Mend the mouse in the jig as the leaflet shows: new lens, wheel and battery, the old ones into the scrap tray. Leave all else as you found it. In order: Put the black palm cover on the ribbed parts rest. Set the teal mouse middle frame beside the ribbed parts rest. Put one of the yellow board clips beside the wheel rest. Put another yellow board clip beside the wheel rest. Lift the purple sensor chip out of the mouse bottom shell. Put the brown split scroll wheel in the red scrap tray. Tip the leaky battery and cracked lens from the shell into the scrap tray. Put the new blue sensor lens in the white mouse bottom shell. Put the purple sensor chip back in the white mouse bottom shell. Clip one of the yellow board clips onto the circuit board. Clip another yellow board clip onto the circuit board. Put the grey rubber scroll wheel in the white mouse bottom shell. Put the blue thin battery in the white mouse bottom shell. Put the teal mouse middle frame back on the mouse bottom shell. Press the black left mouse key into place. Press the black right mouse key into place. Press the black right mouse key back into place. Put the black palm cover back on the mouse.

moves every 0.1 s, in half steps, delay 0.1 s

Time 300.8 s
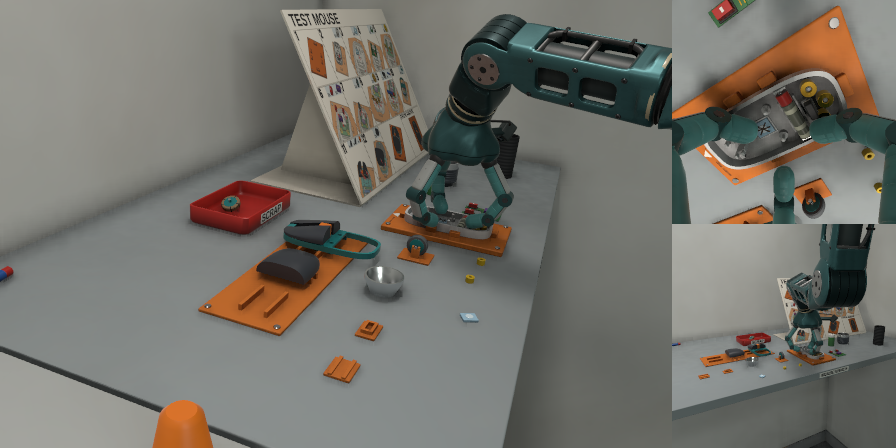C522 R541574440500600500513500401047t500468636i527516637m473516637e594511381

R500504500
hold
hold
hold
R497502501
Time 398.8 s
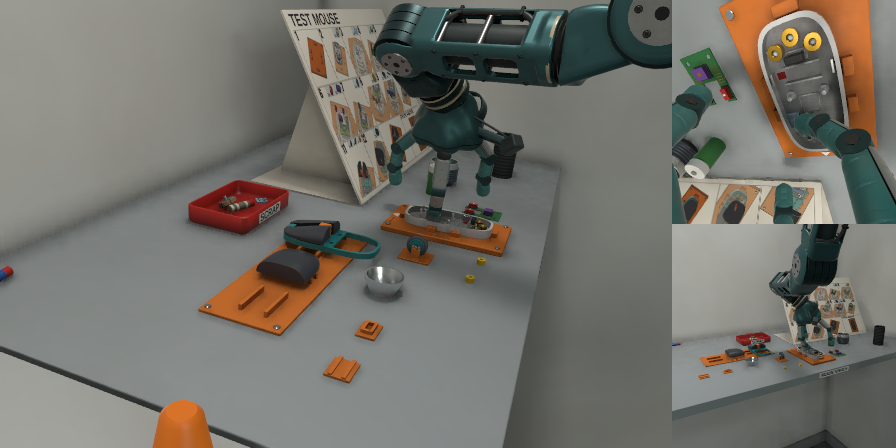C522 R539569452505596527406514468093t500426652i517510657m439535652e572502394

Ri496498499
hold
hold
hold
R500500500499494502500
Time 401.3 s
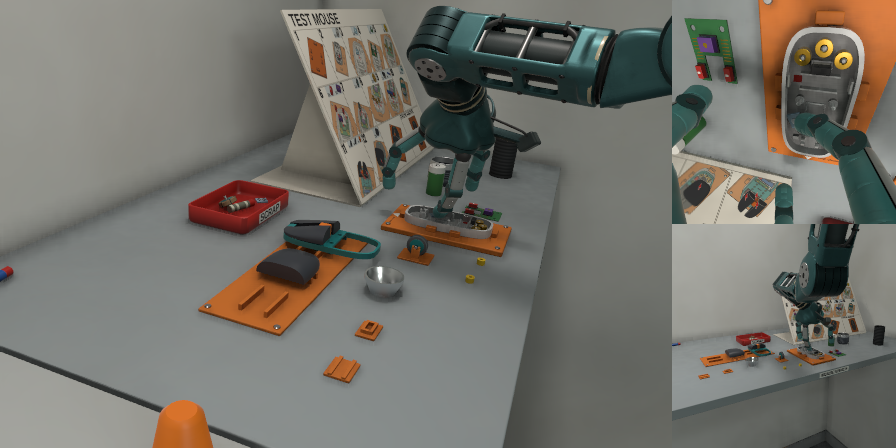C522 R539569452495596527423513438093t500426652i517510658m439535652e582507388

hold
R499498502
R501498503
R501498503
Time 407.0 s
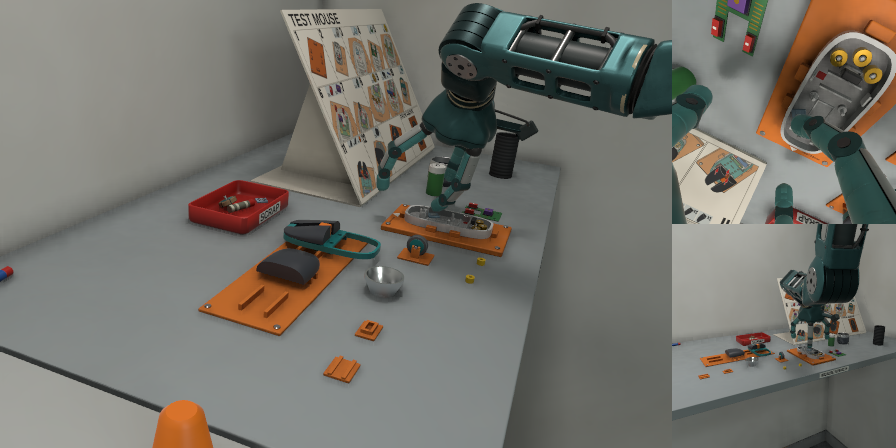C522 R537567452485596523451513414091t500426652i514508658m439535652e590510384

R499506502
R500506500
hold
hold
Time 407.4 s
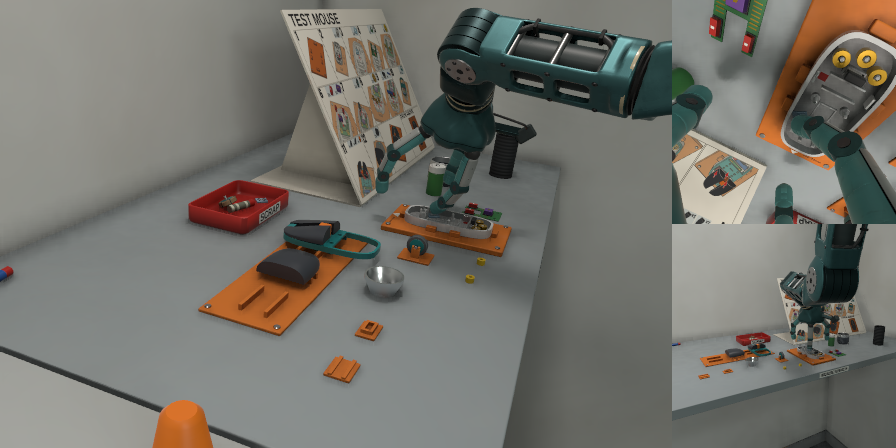C522 R537568452485596523451513414091t500426652i514508658m439535652e589510384

R500500500
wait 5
R500502500
hold
R500502500i499500500
Ri499499500
Ri498499500
Ri498499500
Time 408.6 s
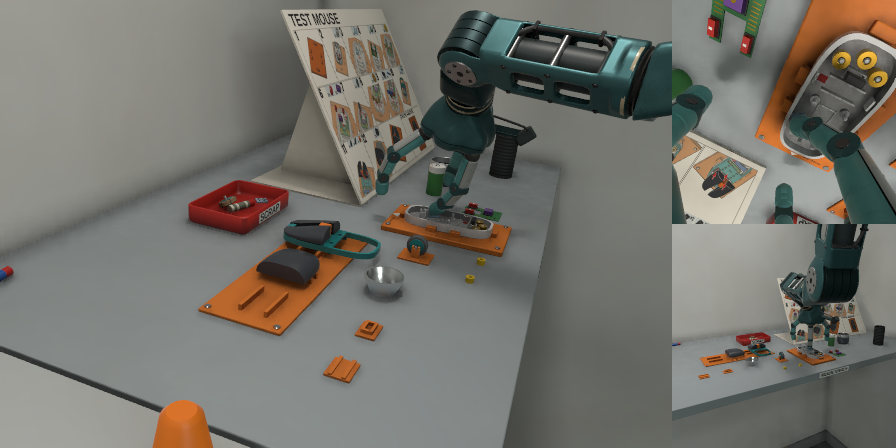C522 R537569452485596523451513414090t500426652i512507657m439535652e589510384

hold
Ri498499499
hold
hold
R500502500
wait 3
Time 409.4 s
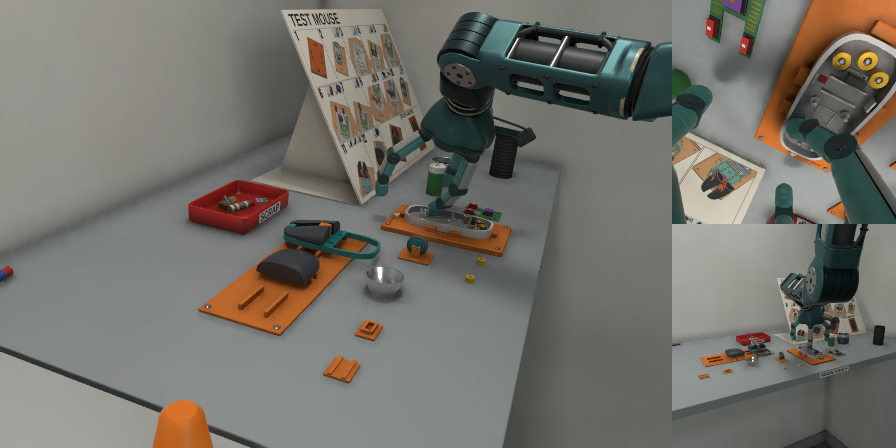C522 R537569452485596523451513414088t500426652i510506656m439535652e589510384

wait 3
R502500501500504500500
R502500501500510500500
R502500501500512500500
R502500501500510500500
R502500501500510500500
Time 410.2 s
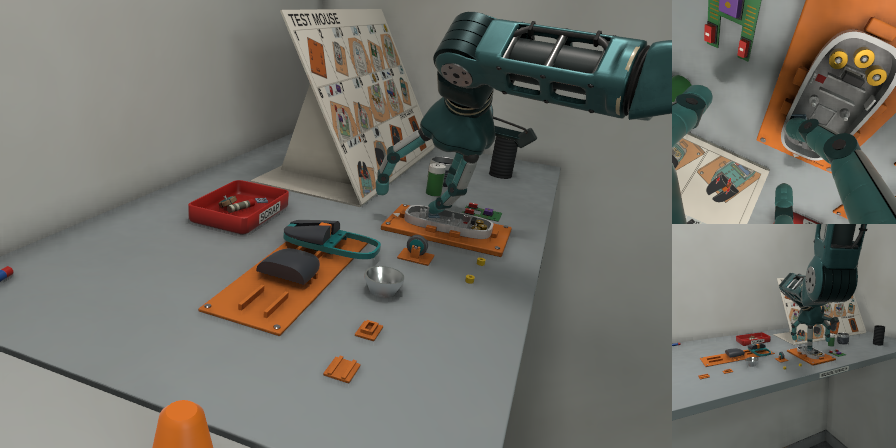C522 R537569453486596524446513417088t500426652i510506656m439535652e588509385

R502500501500512500500
R503500499500512500500
R503500499500512500500
R502500501500512500500
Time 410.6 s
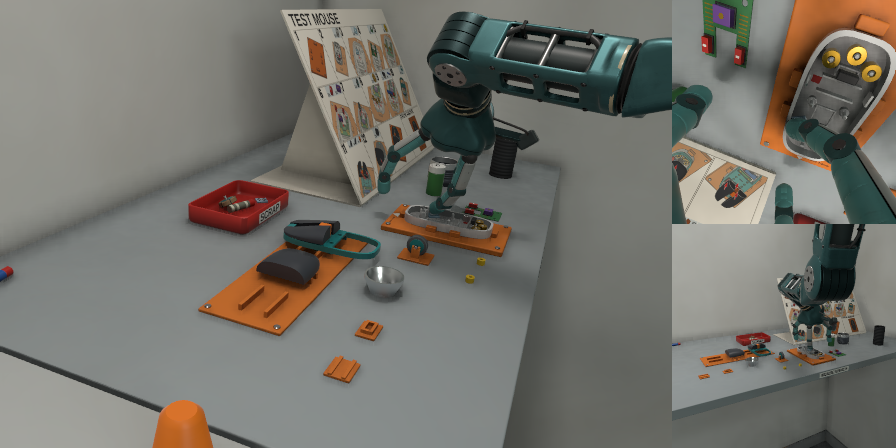C522 R538569453488596525439513422087t500426652i510506656m439535652e587509385

R500500500500510500500
R502500501499510497500
R502500501498510499500
R500498500500508500500
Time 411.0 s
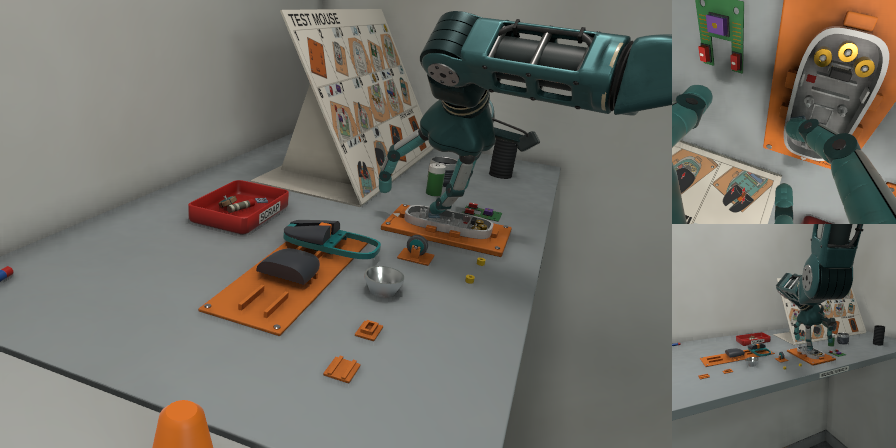C522 R538569453491596526433513427087t500426652i510506656m439535652e585508386

hold
hold
hold
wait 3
R501494496
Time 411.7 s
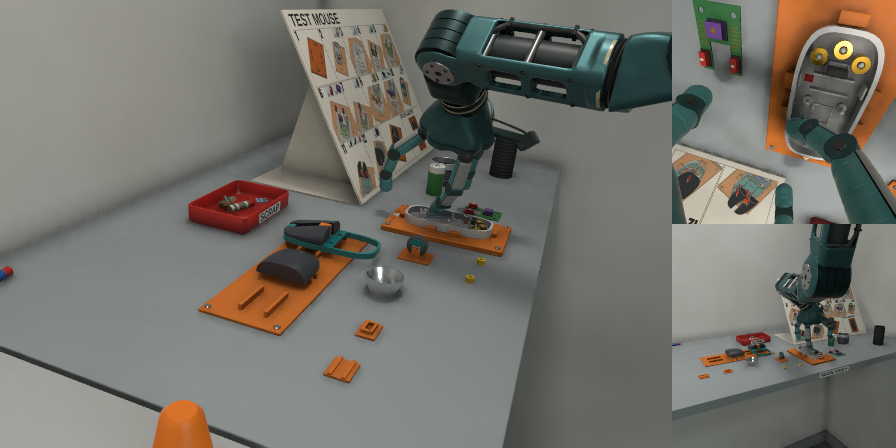C522 R538569453492596526431513429088t500426652i510506656m439535652e584508387

R500486494500498500500
R499484489496492499500
R498486487493486496500
R497490484491480495500
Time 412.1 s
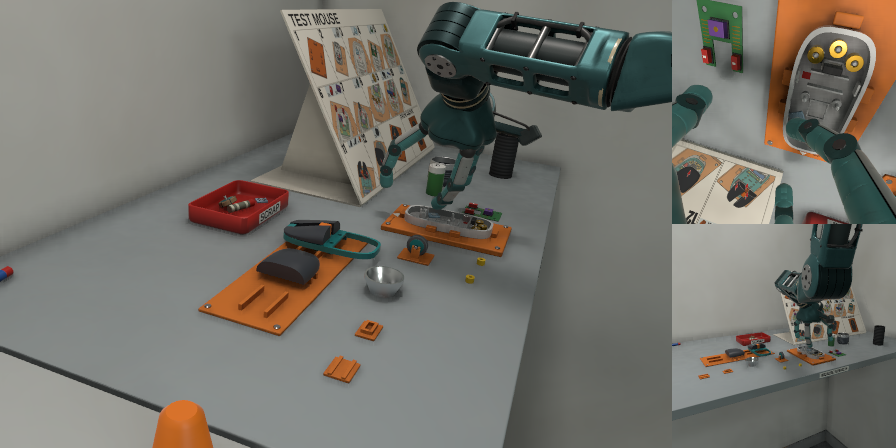C522 R538567451491596525433513427088t500426652i510506656m439535652e585508386

R496494480491478495500
R496494475492478493500
R494494473490478492500
R493498470489478494500
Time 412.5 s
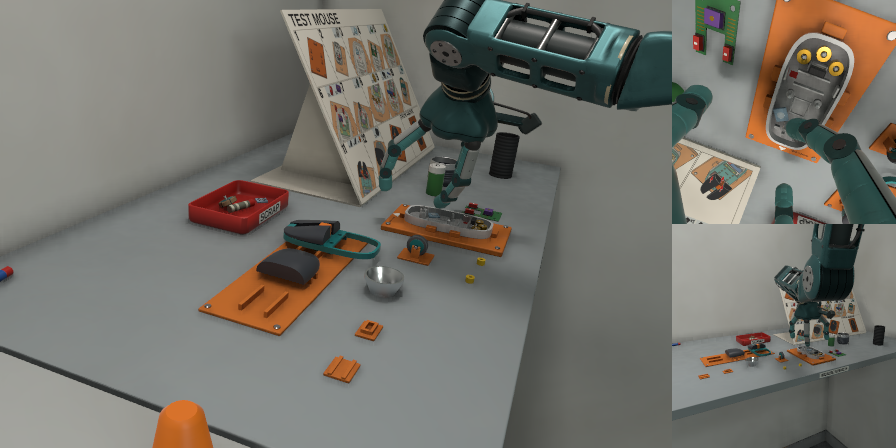C522 R538565447493598517445511417088t500426652i510506656m439535652e587509385

R492500468489478494500
R494500466491478495500
R496500467489478494500
R494502466489478494500
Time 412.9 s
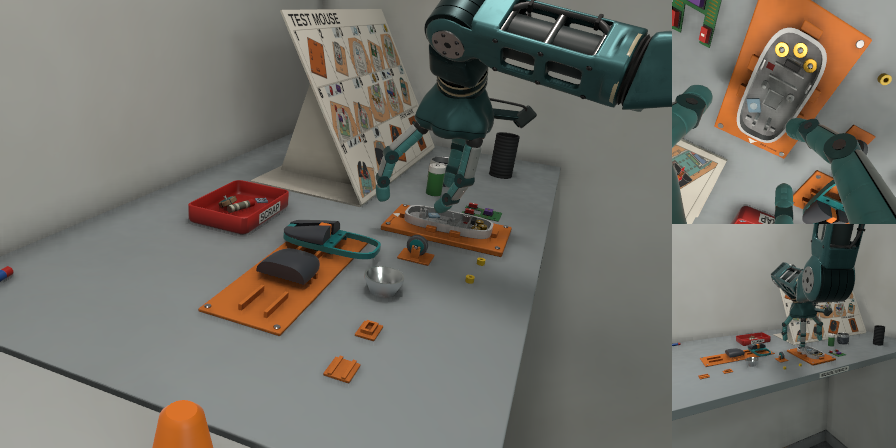C522 R536565440495599509460506408088t500426652i510506656m439535652e588510383

R492504468491478495500
R493506470491482495500
R494504473493486496500
R497502484
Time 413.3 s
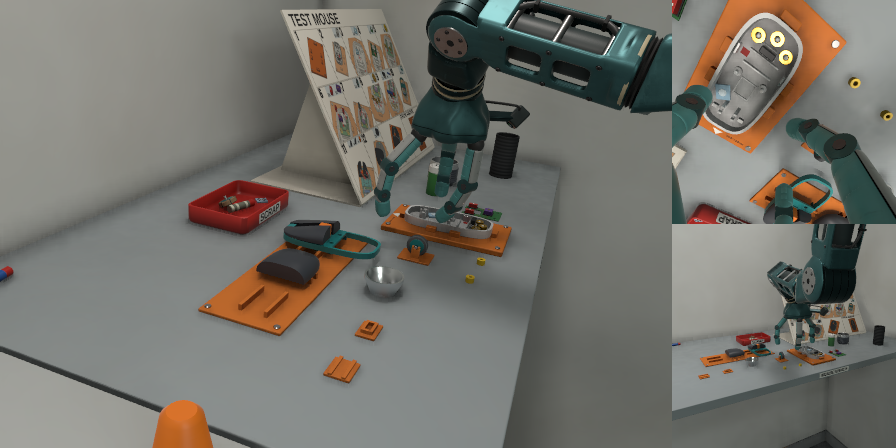C522 R535566432499600501476501403088t500426652i510506656m439535652e588510381

hold
hold
hold
Rt500499501i504502500m510494501
hold
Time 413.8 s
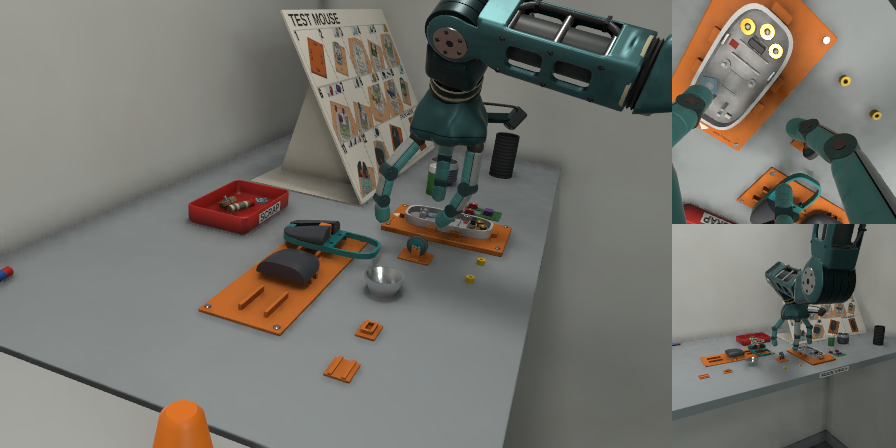C522 R535566430500600500479500402087t500425652i510506656m439535652e589510381

Rt500499501i504502500m510494501
Rt500497500i504502500m508496501
Rt500496500i504502500m507496501
Rt500496499i504502499m507496501
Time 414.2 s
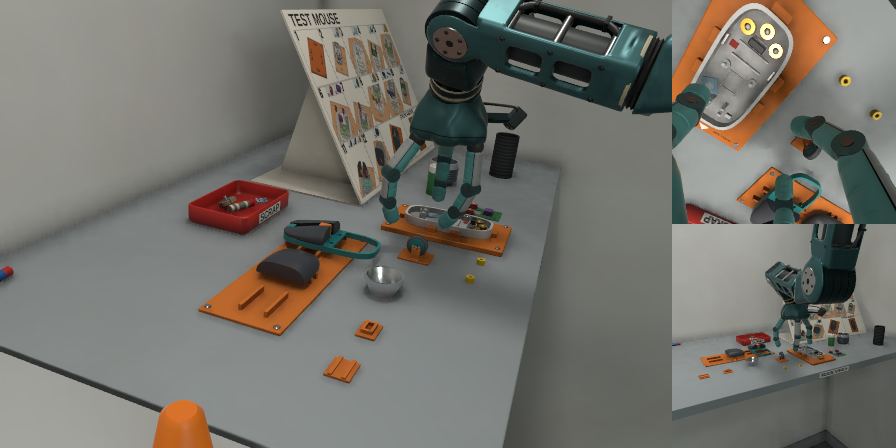C522 R534566430500600500478500402084t500423653i514508656m451528654e589510381

Rt500496499m506496501
Rt500495499i501500499m506496501
Rt500497500i498499498m506496501
Rt500497500m507496501
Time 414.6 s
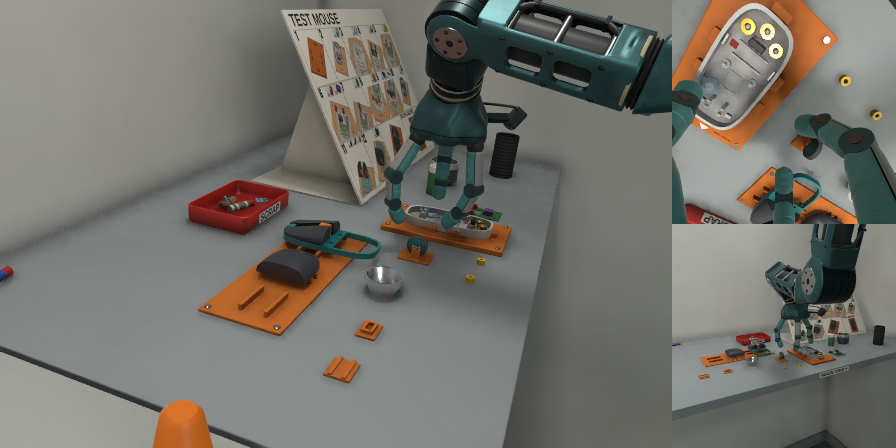C522 R534566430500600500478500402084t500417652i517510655m459524655e589510381

Rt500497499i498499498m507496500
Ri499499499m507496500
Rm507496499
Rm507496500
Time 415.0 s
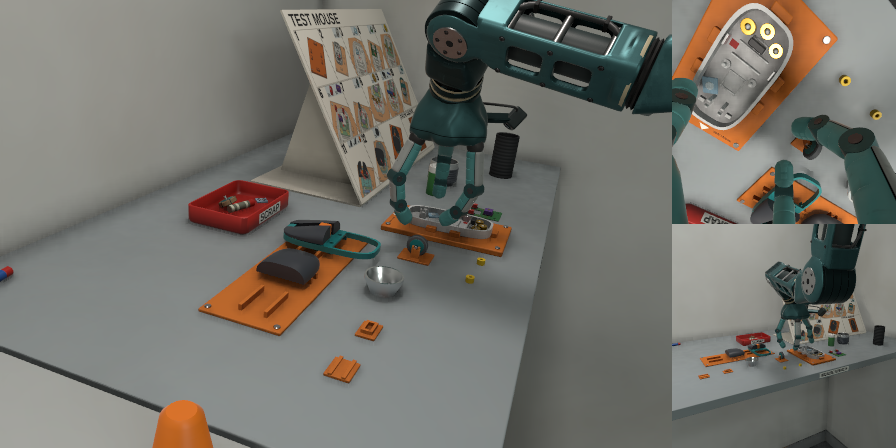C522 R534566430500600500478500402078t500414651i514508653m467519655e589510381

Rm507496499
Rm506496500
Rm507496499
Rm506496499
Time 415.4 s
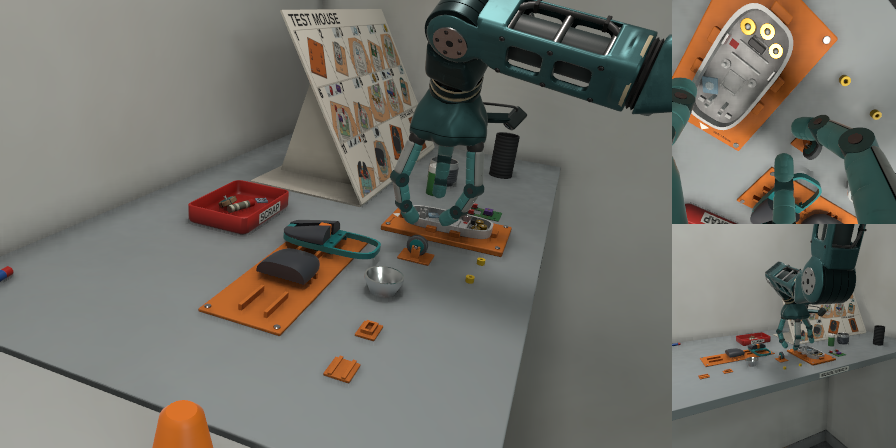C522 R534566430500600500478500402072t500413651i514508653m474515655e589510381

Rm507496499
Rm507496499
Rm507496499
R499504497m505497499
